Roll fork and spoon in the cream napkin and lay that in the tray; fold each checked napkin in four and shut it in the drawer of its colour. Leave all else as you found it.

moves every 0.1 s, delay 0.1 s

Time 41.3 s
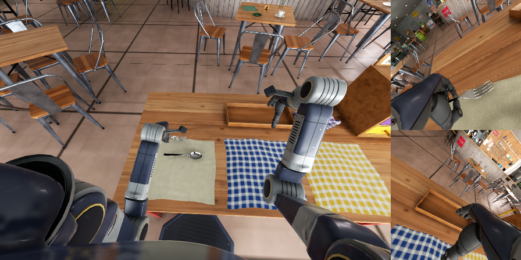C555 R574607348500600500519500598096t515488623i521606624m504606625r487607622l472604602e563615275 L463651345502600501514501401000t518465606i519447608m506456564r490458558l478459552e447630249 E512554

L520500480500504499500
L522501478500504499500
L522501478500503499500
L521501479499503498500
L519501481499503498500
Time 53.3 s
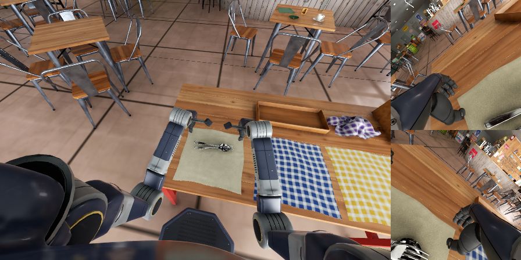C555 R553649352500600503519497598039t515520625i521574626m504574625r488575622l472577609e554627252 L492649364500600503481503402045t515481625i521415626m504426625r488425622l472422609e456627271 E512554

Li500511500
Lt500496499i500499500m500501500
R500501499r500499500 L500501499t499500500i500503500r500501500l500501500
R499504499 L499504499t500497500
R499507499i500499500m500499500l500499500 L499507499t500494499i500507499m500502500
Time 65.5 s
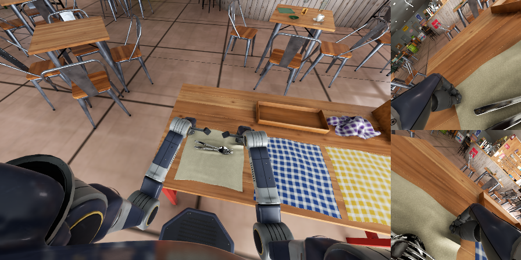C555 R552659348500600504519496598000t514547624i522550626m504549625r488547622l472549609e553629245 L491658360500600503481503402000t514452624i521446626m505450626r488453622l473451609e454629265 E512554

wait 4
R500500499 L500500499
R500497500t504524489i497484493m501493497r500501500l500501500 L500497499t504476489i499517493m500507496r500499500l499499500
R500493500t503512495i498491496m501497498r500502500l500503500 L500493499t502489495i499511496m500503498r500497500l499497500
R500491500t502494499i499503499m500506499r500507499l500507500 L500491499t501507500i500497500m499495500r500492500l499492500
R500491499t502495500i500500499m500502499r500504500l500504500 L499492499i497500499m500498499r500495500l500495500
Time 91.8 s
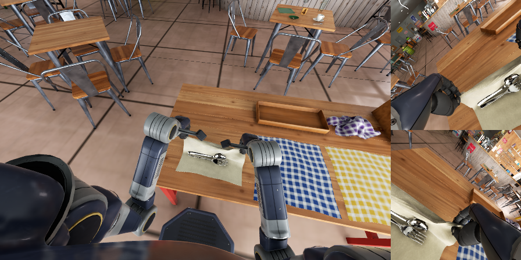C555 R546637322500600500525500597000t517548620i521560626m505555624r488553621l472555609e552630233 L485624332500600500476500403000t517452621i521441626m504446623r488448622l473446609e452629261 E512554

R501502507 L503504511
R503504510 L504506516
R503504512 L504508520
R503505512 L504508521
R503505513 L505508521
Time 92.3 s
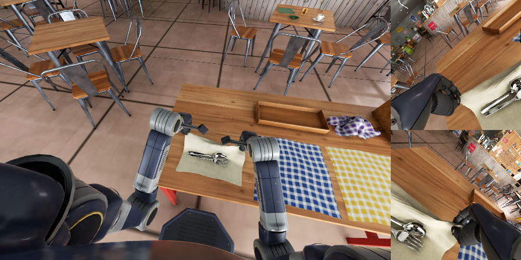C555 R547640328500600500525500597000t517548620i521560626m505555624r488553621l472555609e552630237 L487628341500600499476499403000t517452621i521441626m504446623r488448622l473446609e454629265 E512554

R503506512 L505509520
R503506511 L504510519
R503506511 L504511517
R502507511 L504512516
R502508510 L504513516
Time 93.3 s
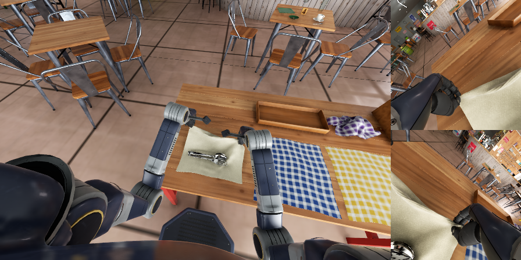C555 R550649340500600500525500597000t517548620i521560626m505555624r488553621l472555609e553629243 L491643360500600499476499403000t517452621i521441626m504446623r488448622l473446609e456627272 E512554

R501508506500499500500 L502515508
R501508504 L501516507501499500500
R501509504500498500500 L501516507501498500500
R501509504501498500500 L502516506500498500500
R501508503501498500500 L502515505500498500500
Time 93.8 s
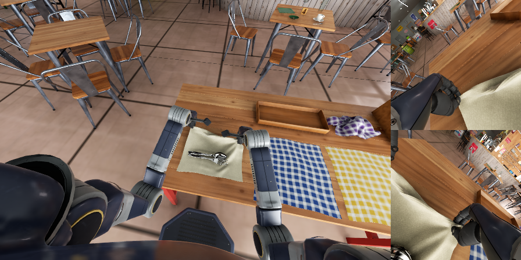C555 R551654343500600500522500597000t517548620i521560626m505555624r488553621l472555609e553629244 L492652364500600499478499403000t517452621i521441626m504446623r488448622l473446609e456627272 E512554

R501507502500498500500 L501513504501498500500
R500505501500498500500 L501509503501498500500
R500503501 L501506501t502483492i499517494
Rt500508496i499487495m500498499r500502500l500502500 L500503500t501490496i499513496m500501500r500497500l499497500
Rt499494501i500495498m500503500r500506500l500506500 Lt499504501i499504498m500496501r500493500l499493500
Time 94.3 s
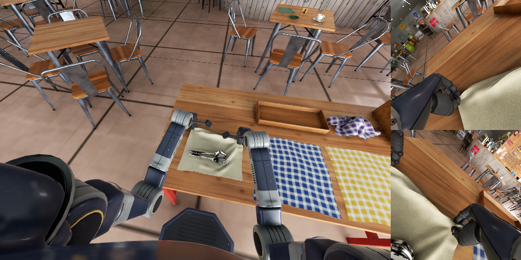C555 R551657344500600500520500598000t517548620i521560626m504555624r488553621l472555609e553629244 L493656366500600500480500402000t517453621i521441626m504446624r488448622l473446609e456627272 E512554

Rt498485504i500501500m500506502r500509500l500507500 Lt498514503i499498499m500492501r500492499l500491500
Rt498483505i500502500m500507502l500507500 Lt498516503i500497499m500492501r500492500l500492500
Rt499486503i500504500 Lt499514502
Rt500495501i500502500m500502500 Lt500506501m500498501l500498500
Lt500501500
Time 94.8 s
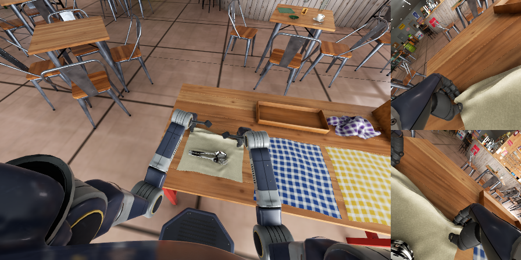C555 R551657344500600500520500598016t515530625i521561625m504562626r488562621l472564609e553629244 L493656366500600500480500402016t515469624i521438625m504438625r488438622l472436609e456627272 E512554

Rt500498500i500504500m500503500r500504500l500504500 Lt500504500i500496500m500495500r500495500l500495500
Rt500494500i500508500m500507500r500508500l500508500 Lt500506500i500493500m500493500r500492500l500493500
Ri500507500r500507500 Lt500506500
hold
Rt500498500 Lr500499500
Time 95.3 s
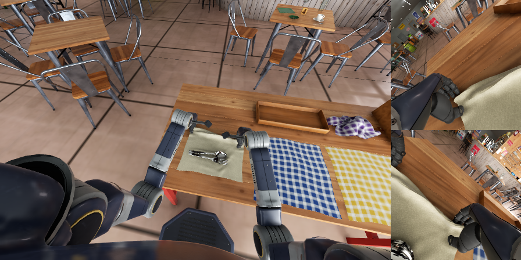C555 R551657344500600500520500598029t515525624i521569625m504569625r487570622l472572609e553629244 L493656366500600500480500402029t515475624i521431625m504431625r488430622l472429609e456627272 E512554

Ll500499500
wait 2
R500494500501500499500t500496500i500504500m500504500r500504500l501504500 L499494498501500500500t500504500i500496500m500496500r500496500l500496500
R500489500502500499500 L499488496502500499500t500505500i500495500m500495500l500495500
R500485501503499499500t500493500i500507500m500507500r500507500l500507500 L499485494503500499500t500507500i500493500m500493500r500493500l500493500
R500483501503500499500t500497500i500503500m500503500r500503500l500503500 L499483494503500499500t500504500i500497500m500497500r500497500l500497500
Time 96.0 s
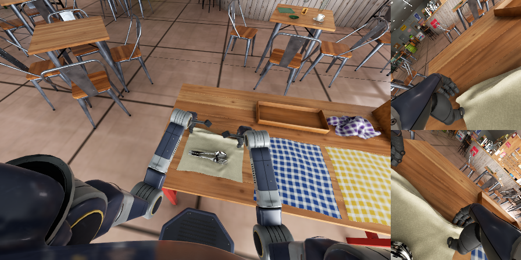C555 R551653345501600503519497598038t515521625i521574625m504574625r487574622l473576609e553629244 L492653365501600503480503402039t515480624i521426625m504426625r488426622l472423609e456627271 E512554

R500482502503500500500t500492500i500507500m500507500r500507500l500507500 L499481494503500500500t500507500i500494500m500494500r500493500l501494500
R500482502504500500500t500497500i500502500m500503500r500502500l500502500 L499482494503500500500t500504500i500497500m500497500r500497500l500497500
R501485501503500499500t500491500i500508500m500508500r500508500l501505500 L499486495503500499500t500508500i500492500m500492500r500492500l500493500
R500489501502500499500l500504500 L499489496502500499500l500495500
R500493500 L499494498
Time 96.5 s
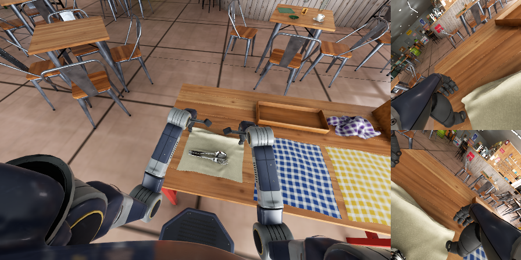C555 R551645346502600508519492598056t515511625i521583625m504583625r487583622l473584609e553629246 L492644363502600508480508402057t514489624i521417625m504417626r488417622l472415609e455628269 E512554

Rl500503500
Ll500499500
hold
B499500500
B492500500
B479500500
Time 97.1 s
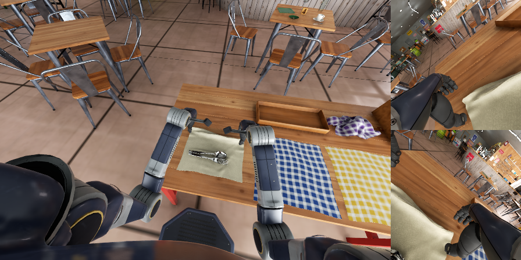C555 R551644346502600508519491598060t515509625i521584625m504584625r487585622l473587609e553629245 L492644363502600508480508402060t514491624i521416625m504416625r488415622l472413609e455628268 E512554

L499497496501500500500 B464500500
L499496494 B452500500
B444500500
B441500500
B443500500
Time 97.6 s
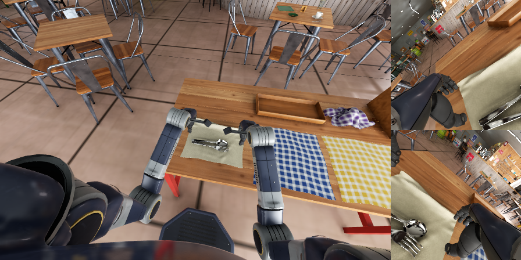C555 R551644346502600509519491598060t515509625i521584625m504584625r487585622l473587609e553629242 L492644362502600509480509402060t514491624i521416625m504416625r488415622l472413609e454628266 E512554

B450500500
B460500500
B473500500
B488500500
hold
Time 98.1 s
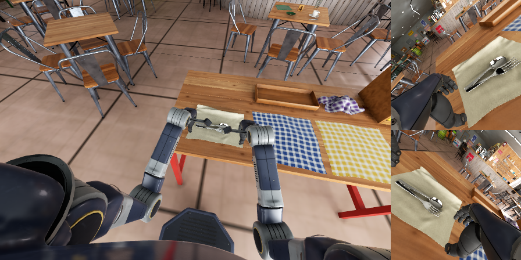C555 R552644347502600509519491598060t515509625i521584625m504584625r487585622l473587609e554629248 L492643364502600509480509402060t514491624i521416625m504416625r488415622l472413609e455628271 E512554

hold
R500501501
hold
hold
hold
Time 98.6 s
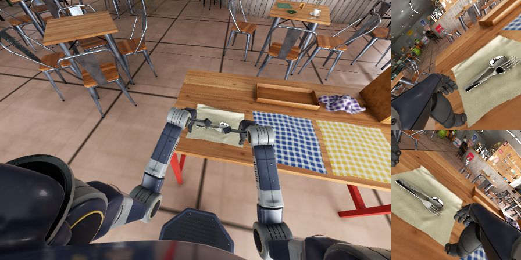C555 R551644346502600508519491598060t515509625i521584625m504584625r487585622l473587609e553629245 L492644363502600509480509402060t514491624i521416625m504416625r488415622l472413609e455628269 E512554

hold
hold
hold
R500501495500498500500t500497500i500504500m500504500r500503500l500503499 L498501494500501500500t501503500i500497500m500497500r500497500l500498500
R500502490501497500500t500496500r500504500l500504499 L496503488501503500500i500496500m500496500r500496500l500497500
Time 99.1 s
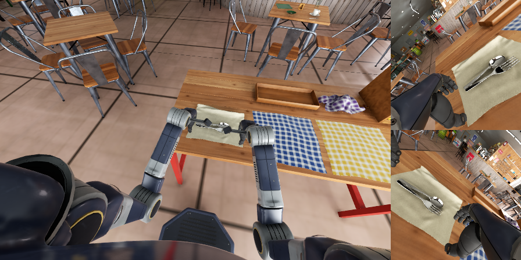C555 R551644346502600508519491598060t515509625i521584625m504584625r487585622l473587609e553629245 L492644363502600508480509402060t515491624i521416625m504416625r488415622l472413609e455628268 E512554

R501504487501496500500t500493500i500507500m500507500r500507500l500506498 L494504485501505500500t500507500i500493500m500493500r500493500l501495499
R501505485500495500500t500496500i500503500m500504500r500504500l500503499 L493504483500505500500t500503500i500497500m500497500r500497500l501498499
R501505484500494500500t500493500i500507500m500507500r500507500l500506498 L492506482500506500500t500508500i500493500m500493500r500493500l500494498
R501506483501494500500t500496500i500504500m500504500r500504500l500504499 L492507481501506500500t500503500i500497500m500497500r500497500l499497499
R502507483501494500500t500493500i500508500m500507500r500507500l500506498 L492507480501506500500t500508500i500492500m500492500r500492500l499493497
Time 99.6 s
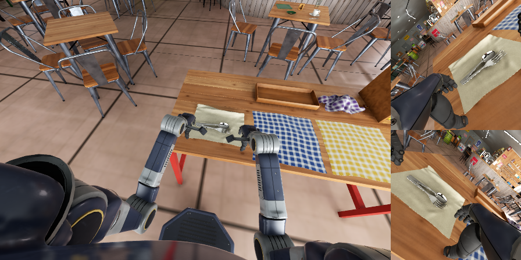C555 R552647339501600509510491599077t515501625i521593625m504593626r487594622l472595607e552630236 L488647354502600509471509405076t515499624i521407625m504408626r487407622l473408608e450630258 E512554

R502507484501494500500i500504500 L492507481500506499500t500503500i500497500m500497500r500497500
R502507485500494500500t500493500i500504501m500507500r500507500l500505497 L493508483500505499500t500508500i500496501m500492500r500492500l500492496
R501507488500495500500i500504500 L494508486500504500500t500504500i500497500m500496500r500497500l500494497
R501508491500497500500t501494499i500507499m500507500r500507500l499507496 L495509489500503500500t500508499i500492499m500491500r500492500l500493497
R500509494l499506497 L497509493500502500500l499493497
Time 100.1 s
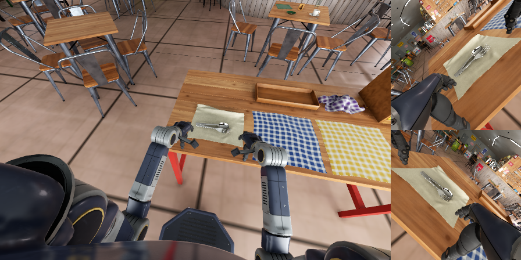C555 R553651332500599511500489599095t515492624i521602626m504602626r487602622l473598605e551630227 L485651346504599510462510408093t515507624i521400626m504399626r487399622l473402606e447630248 E512554

R500510496500499500500t500497499 L498510496
R500511499 L499511498
R500513499 L500512499
R500513499 L500513499
R500511499 L500511499
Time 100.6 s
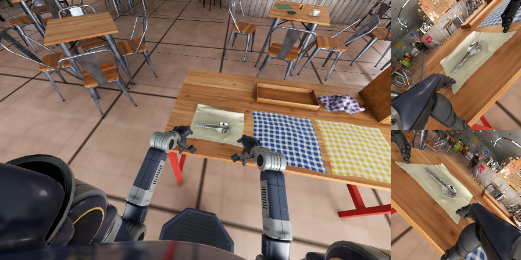C555 R553657331500599510498490599096t515488623i521604625m504606626r487607622l472604602e550629224 L484657345504599509461510408096t515512623i521394624m504393626r487393622l472397603e446630246 E512554

R500508499 L500508499
R499504499 L500504499
hold
L500501499m500501500
hold
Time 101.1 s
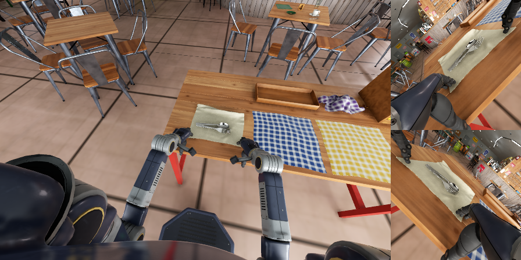C555 R553660331500599511498489599096t515488623i521604625m504606625r487607622l472604602e550629224 L484660345504599510461511409096t515512623i521394624m504393625r487393622l472397603e445629245 E512554

hold
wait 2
R499501498502500500500t500503501i500498501m500496500r500497500l500498501 L500501498501500499500t500497501i500503501m501505500r500504500l500501501
R499501496504500500500t500507502i500496501r500496500l500497502 L500502496503500499500t500493501i500504501l500504502
R498502495505500500500t500506501i500495501m500495500r500496500 L499503494505500498500i500504501m500506500r500504499
R498502494506500500500t500506500i500495500m500495500r500496500l500496502 L500503493506501498500t500493500i500506500m500506500r500503499l500502501
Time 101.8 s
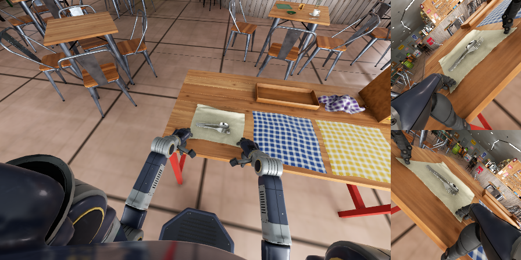C555 R553661330500599516498484599093t515494625i521600626m504603625r487603622l472602604e549629220 L485661344506599515461516409094t515506624i521398625m504396625r487398622l472401605e444629241 E512554

R498503494507500500500t500504500i500496500m500495500r500496500 L499503493506500497500t500495500i500506500m500506500r500504500
R498503494507500500500t500504500i500496500m500495500r500492500l500494503 L499502493506500497500t500493500i500505500m500506500r500506500l500503502
R498502494507500500500t500505500i500496500m500495500r500496500l500494503 L499502493506500497500i500506500m500506500r500506500l500506503
R498501493507500500500i500496500m500491500r500493500l500493503 L500502493506500497500t500493500i500506500m500506500r500505500l500508503
R498501493507500500500t500505500i500496500m500495500l501497501 L500502493506500497500i500506500m500506500r500505500l500504502
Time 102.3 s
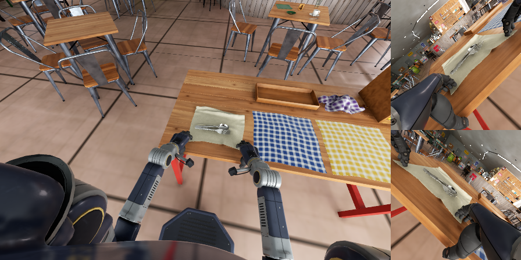C555 R552662327500596528498472596078t515501624i521594626m504595625r487595622l472593608e547626211 L485662341511596526462528412077t515497624i521406625m504404625r487405621l472407608e441627232 E512554

R498501494507500500500t500505500i500492500m500495500r500492500l501496501 L499501493506500497500t500494500i500506500m500506500r500506500l500503501
R498501494507500501500t500505500i500496500m500495500r500495500l500495501 L499501494507500497500i500507500m500506500r500505500l500504501
R498501494507500500500t500505500i500493500m500491500r500495500l500493501 L499501494507500497500t500494500i500506500m500509500r500505500l500507501
R498501494507500500500t500504500m500495500r500495500 L499501494506500498500i500506500m500505500r500505500l500506500
R498501494507500500500t500504500i500492500m500495500r500495500l500495500 L499501493506500498500t500495500i500506500m500505500r500505500l500505500
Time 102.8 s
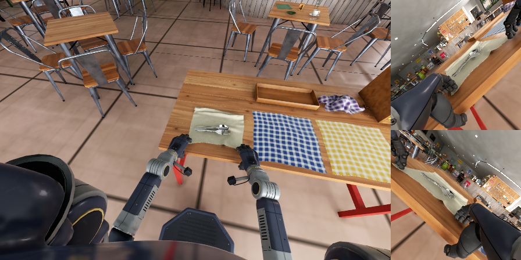C555 R551662325499591541498459591062t515508624i521585626m504584625r487586622l473585609e547624203 L484663338516591538464541416060t515489624i521415625m504414625r488413621l472415609e438624225 E512554

R499501494507500500500t500504500i500496500m500495500r500495500l500496500 L500501493506500497500t500496500i500506500m500505500r500505500l500504500
R498501494507500500500t500508500i500495500r500495500l500496500 L500501494506500497500t500496500i500506500m500508500r500505500l500506500
R498500494507500500500t500504500i500495500m500495500r500495500l500496500 L500500495507500497500t500496500i500505500m500504500r500505500
R499500495507500500500t500507500i500495500m500495500r500495500l500496500 L499500495507500497500t500496500i500505500m500504500r500505500l500505500
R499500495507500500500t500504500i500495500m500495500r500495500l500496500 L499500494506500497500i500505500m500504500r500505500
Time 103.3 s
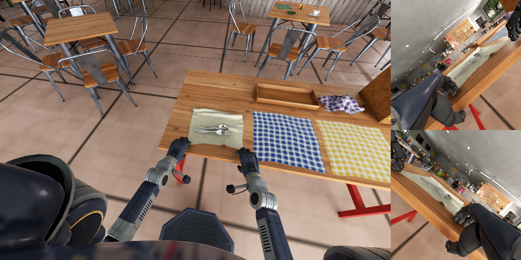C555 R550663323499585552499448585047t515515624i521577626m504578625r487578622l473578609e551621197 L484663336521585548466553422047t515484624i521423625m504421625r488421621l472422609e434621221 E512554

R498500495507500500500t500504500i500494500m500495500r500495500l500496500 L500500495506500497500t500497500i500504500r500505500l500505500
R498500495506500500500t500504500i500494500m500495500r500495500l500496500 L500500495506500498500t500497500i500504500m500504500r500505500
R499500495506500500500t500504500i500494500m500495500r500495500l500495500 L499499495506500498500t500496500i500504500m500504500r500505500l500505500
R499499496505500500500t500504500i500496500m500495500r500495500l500495500 L500499496504500498500i500504500m500504500r500505500
R499500497504500500500t500504500i500497500m500496500l500497500 L500500497503500499500t500496500i500504500m500504500r500505500
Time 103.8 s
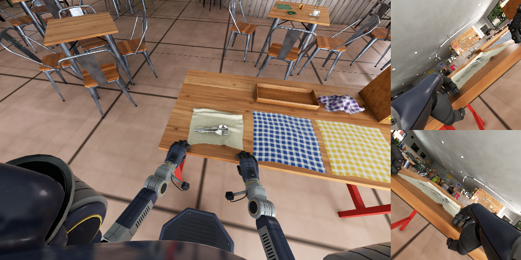C555 R549662321499579562499438579033t515521624i521569626m504570625r487570622l472571609e558619194 L484663334524579557469562428035t515479624i521430625m504427625r488429621l472429609e430619219 E512554

Rt500505500 L500500498502500499500m500504500
Rt500503500i500498500 Lt500496500m500504500
Rt500507499i500494499m500498500r500497500l500497500 Lt500499500m500499500
Rt500501500i500500499m500499500r500499500l500499500 Lt501490498i500505499m500501500
R500499500t500498500i500504500m500502500r500502500l500502500 L500499500t500500501i500499500m500500501r500498500l500499500
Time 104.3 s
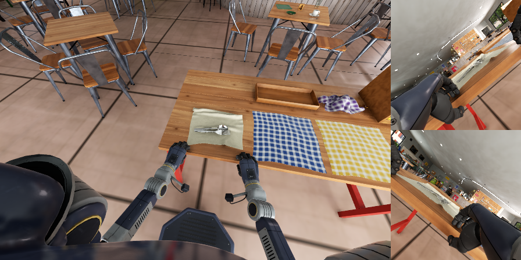C555 R549662321499577563499437577023t515528624i521565625m504567626r488567622l472568609e559618194 L485663333525578558469563429027t515474624i521433625m504430625r488432621l472430609e430619219 E512554

R499496500499500500500 L503496500t500502501
R498492501498500500500t500496500i500505500m499504500r500504500l500505500 L505493500499500501500t499506501i500494501m500498500r500497500l500497500
R498491502496500500500t500497500m500503500l500503500 L506491500498500501500i500497501
R499492503496500500500t500496500i500503500m500503500r500504500l500504500 L505492500497500501500t500503500i500497500m500497500r500497500l500497500
R499494505494500500500t500493500i500506500m500506500r500507500l500507500 L504494501496500502500t500505500i500497500m500496500r500496500l500496500
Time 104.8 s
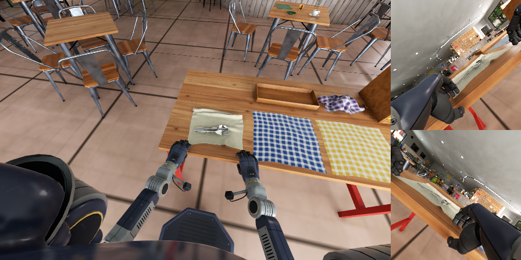C555 R548659321499581559499441581034t515522624i521572625m504572625r487572622l472574609e554619194 L487660334524580556469561427033t515477624i521429626m504429625r488429621l472427609e433619218 E512554

R501496506492500500500t500496500i500503500m500503500r500504500l500504500 L502497503495500502500t500504500
R503497508490500500500t500490500i500510500m500510500r500510500l500510500e476508516 L501499505494500502500t500506500i500494500m500494500r500494500l501494500
R503497511487500500500t500497500i500503500m500503500r500503500l500502500 L500499506492500503500t500503500i500497500m500497500r500497500l501497500
R504496512486500500500t500490500i500510500m500510500r500510500l500509499 L500498507491500504500t500507500i500493500m500493500r500493500l501494500
R505497512486500500500t500497500i500502500m500502500r500502500l500501500 L501498507491500504500t500503500i500497500m500498500r500498500l500498500
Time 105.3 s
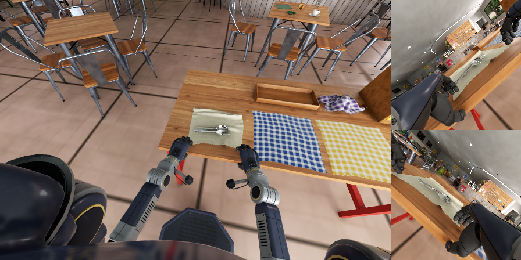C555 R550658326500591541499459591052t515513624i521581625m504581626r487582622l472583610e543624204 L487659336519587545466549420046t515484625i521423626m504422625r488422622l473420609e440622220 E512554

R504498511486500500500t500490500i500510500m500510500r500510500l501506500 L501498506492500504500t500508500i500493500m500493500r500493500l500495500
R504499509487500500500t500497500i500502500m500502500r500502500 L500498505493500503500t500503500i500497500m500497500r500497500
R503498507490500500500t499490500i500510500m500510500r500510500l501507498 L500499504494500502500t500508500i500492500m500492500r500492500l500494500
R502499505494500500500t499484499i500511501m500515500r500513499l500510496 L499500503496500502500
R501501502497500500500t499483498 L499501502498500502500
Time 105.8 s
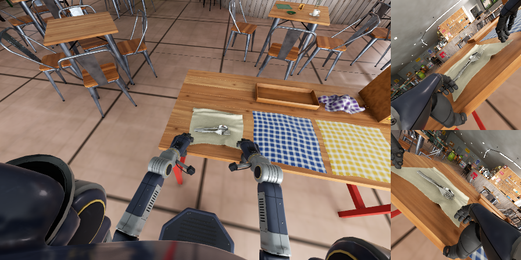C555 R552658330500598522499478598081t515498625i521594626m504594626r487595622l473593608e547628217 L487659338514593534464537414065t515493625i521413626m504413625r488413622l473412609e443625226 E512554

R500504500498500500500t500491499i500507500r500508499l499508496 L500504500l500498500
R500506499t501500500i500504499r500503500l499505498 L500507499499500500500l500498499
R499509499499500500500r500502500 L500509499
R500509499t500502501 L500508500
R500506500 L500506500500500500500
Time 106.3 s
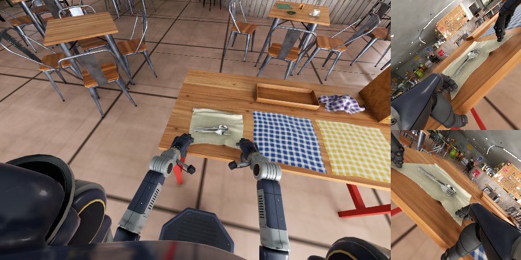C555 R552661330500598519499481598096t515490624i521601626m504603626r487603621l472601604e547628218 L487662339514594532463535414068t515495625i521412626m504412625r487412622l473413610e443625227 E512554

R500504499 L500505499l499496499
hold
hold
Ri500502499m500499500
Rt500504501i500499500m500496500r500497500l500499500 Li500499500m500500501r500502500l500502500
R499503498500499500500t500505501i500501500m500499500r500496500l501497502 L500504499t500495500i500502500m500502500r500505500l500505501
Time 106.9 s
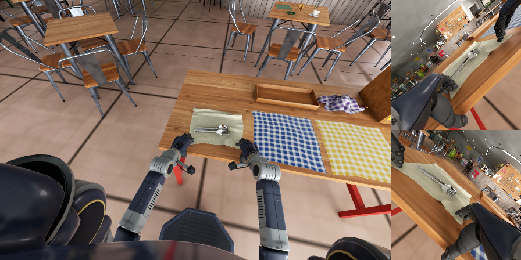C555 R552662331500598521499479598096t515491624i521601626m504603625r487603621l472602604e547628218 L487663339514593533463536414069t515495625i521411626m504411625r487412622l472409609e443625228 E512554

R499504497501499500500t500512502i500496501m500497500r500496500 L500504498500500500500t500498500i500503500m500504501r500502500l500502500
R499504495502500500500t500503500i500499500m500495500r500496500l500499501 L500504497t501495500m500502500r500503500l500502500
R498504494503500500500t500501499i500494500r500494500l500498501 L500504496501501499500t501487499i500508500m500505500r500502500l500502500
R498504494504500500500t500499498i500493499m500495500 L500504496502501499500t500499500i500501500m500501500
R498504493504500500500t500501499i500492499m500494500r500494500l500494503 L499504496502500499500t500492499i500506500m500505500r500503500l500503500
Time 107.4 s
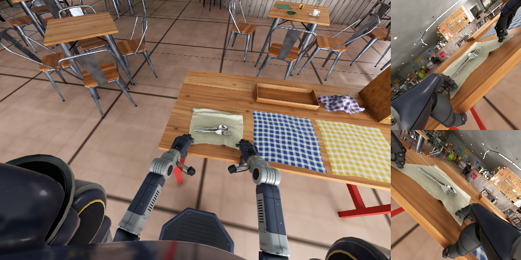C555 R551662329500596526498474596085t515499625i521599626m504599625r487595621l472598605e545627213 L487663339515592536464539416060t515487624i521413625m504411625r488416622l472415609e442624225 E512554

R498504493504500500500t500504500i500496500l500494503 L500504496501500499500t500495500r500503500l500503500
R497503494504500500500t500506500i500494500m500494500r500494500l500492503 L500503496502500499500t500494500
R498503494505500500500t500506500i500494500m500494500l501496501 L499503496502500499500i500506500m500505500r500503500l500502500
R498503494505500501500t500505500m500491500r500494500l500495501 L499503496502500499500t500495500m500505500l500502500
R498503494505500500500t500505500i500494500m500494500l500499500 L500503496503500499500i500506500r500503500l500502500
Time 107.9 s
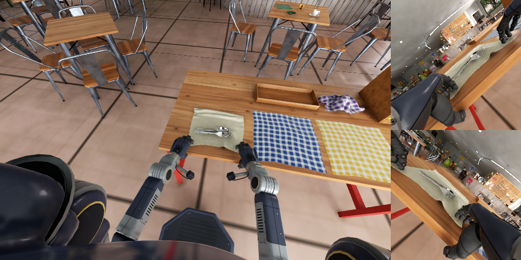C555 R550663327500593536499464593071t515505624i521590625m504593625r487588621l473587610e543625207 L487663337517590541465545418053t515484624i521416625m504414625r488420622l472418609e441623223 E512554

R498502494506500500500t500505500i500493500m500491500r500495500l499500499 L500503495503500499500t501496499m500505500l500502500
R498502493506500500500t500505500i500494500m500495500l499502499 L500503495503500499500t501495499i500505500r500503500l500503500
R498502493506500500500t500505500i500494500m500492500r500495500l499499498 L500503495503500499500i500506500m500504500
R498502494506500500500t500504500i500494500m500495500r500496500l499498498 L500503495503501498500t500497500m500504500r500503500l500503500
R499502495506500500500t500504500m500492500r500495500l499506498 L499503496503501498500t500497500i500505500m500504500
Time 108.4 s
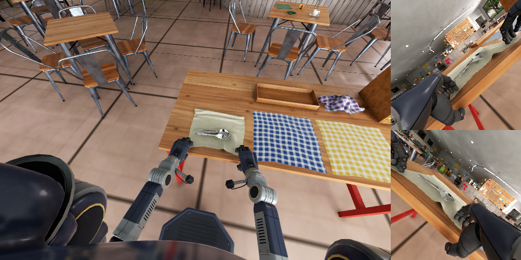C555 R549663325499588547499453588056t515512624i521583625m504584625r487581621l473582611e545622201 L487663336520586547466551421045t515479624i521420626m504419625r488424622l472422609e438622221 E512554

R499502495506500500500t500504500i500495500m500495500r500496500l500510499 L499503495503500499500t500497500i500505500m500504500r500503500l500502500
R499502494506500500500t500504500i500495500m500492500r500495500 L500503495503500499500t500497500i500506500m500504500l500502500
R499501494506500500500t500504500i500495500m500495500r500496500 L500502495504500499500t500496499i500506499m500505499r500503500l500502500
R499501495506500500500t500504500i500495500m500492500r500495500 L499502495504500498500t500495499i500507499m500505499l500503500
R498501495505500500500t500504500i500496500m500495500 L499502496504500498500t500494499i500507499m500505499r500503500l500503500
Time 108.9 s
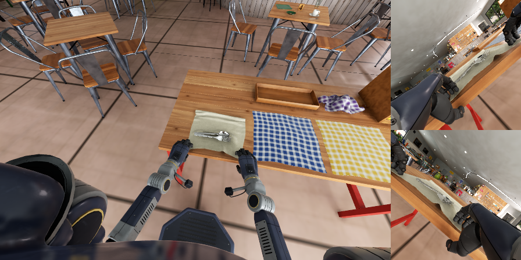C555 R549663323499582557499443582044t515518624i521576625m504578625r487574621l473591609e554620196 L487663334523581554468558425035t516474623i521424625m504423625r488428622l472425609e434620219 E512554

R498501495505500500500i500496500m500495500r500496500 L499501496503500499500t500494499i499506499
R499501496504500500500t500503500i500496500m501495500r500496500 L499501496503500499500t499503501i500504500m500504500r500503500l500503500
R500500497503500500500t500503500i500496500m500494500 Li500504501m500504501
Rt500503500i500495500 L500502498r500501500
Rt500503500i500496500m500494499 L500502499500500500500t500502501i500504500m500504500
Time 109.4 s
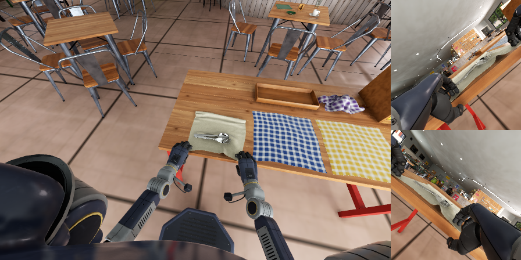C555 R548663321499577563499437577034t515522624i521571625m504572626r488568621l473591609e559619195 L487663333525578558469563429030t515473624i521429626m504428625r488432622l472430609e432620219 E512554

Rt500503500 Lt501491498i500506498m500503499r500503500l500503500
Rt500504499i500497499m500496499r500497500l500499500 Lt502481495i500511497m501506498
Rt501513497i500492498m500494498r500496500 Lt502481495i499511497r500503500
Rt500502499i500497499m500498499l500491500 Lt501492498i499508498m500504499
Rt500508498i500494499m501496499l500484500 L500503499t500499500i500505499m500502500r500502500l501502500
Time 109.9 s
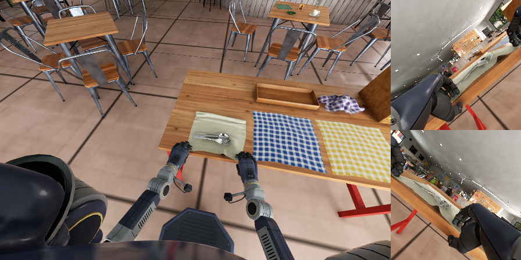C555 R548663321499577564499436577022t516531623i521567625m504569625r488565621l473589609e559619195 L487663333525577559470564429018t516464622i521432625m504431625r488435622l472432609e432620219 E512554

Rt499493502i500502501m500500501r500503500l500496500 Lt499502501i500503500
R499502500t500502500i500498500m500498500r500500501l500494500
R499502499500499500500t499494502i500501501m500500501r500501500l500495500 L500503499500500500500l500501500
R499502499501499500500t500505499i500496499m500497499r500497500l500485500e511499501 L500503499501500500500t500499500i500504500m500502500r500501500l500501500
R499502499503500500500t500499501i500497500m500495500r500501500l500497500 L500503498502500499500
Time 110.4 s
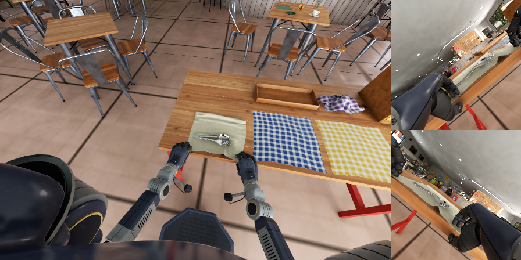C555 R548662321499577564498436577025t515529624i521568626m504570626r488565622l473574609e561619195 L487663333525576559470565430019t516466623i521433625m504431625r488436622l473435609e432619219 E512554

R499502498504500500500t500506499i500495499m500496499r500498500l500493500 L499503497503500499500m500502500r500501500l500501500
R499501497504500501500t500497501i500499500m500498500r499500500l500498500 L499503496503501499500t500498500i500505499m500502500r500502500l500501500
R499501497503500500500t500501500i500498500m500497499r500497500l500493500 L500502496503501499500l500501500
R499501497503500500500t501508498i500494499m500495499r500497500 L500502496503500499500m500503500l500501500
R499500498503500500500t500502501i500495500m500494500 L500501497502500499500t500498500i500505499l500502500
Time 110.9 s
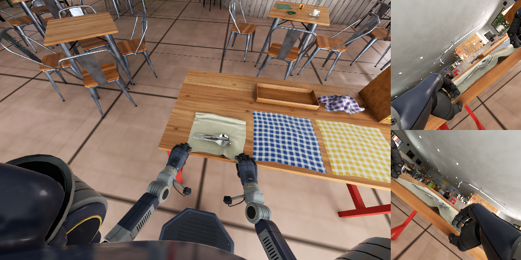C555 R548663320499572569499431572021t515531624i521566626m504567626r487563622l472565609e566618195 L487663332527572564471570434015t516464623i521434625m504433625r488438622l473436609e429619219 E512554

R499499498i500495500m500494500 L500501498501500499500m500502499
R499499499501500500500t499497501i500499500m500499500r500498500l500498500 L500500498t500497499i500505499m500503499r500501500l500502500
R499499499t500509497i500493498m501495498r500496500l500496500 L500499498501500500500t500497499i500506499
R499498499t500504500i500494500m500493499 L500498498t500496499
R499496499i500495500m500494500 L500498498t500496499i500505499m500502500r500501500
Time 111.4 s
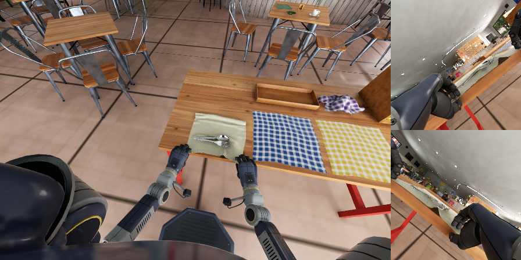C555 R547662319499570571499429570009t515538623i521561625m504562625r487558622l472560609e566617194 L487662331528570566472572436008t516461622i521438625m504437624r488439622l472439609e429618218 E512554

R499497499501500500500t500500501i500496500m500495500r500497500l500498500 L500497499t499503502i500503500m500503501r500505500l500504500
R499498499t500503501i500494500m500494500r500495500l500495500 L500497499t499503503i500503501m500503501l500505500
R500498500t500504500m500494500r500495500l500494500 L500498500501500499500m500504501r500505500l500505500
R500498500t500505500i500494500m500494500r500495500l501494500 L500498500t500498501i500504500m500505500r500505500l500505500
Rt500506500i500493499m500493499r500495500l501494500 L500499500500500500500t500495500i500506500m500505500r500505500l500505500
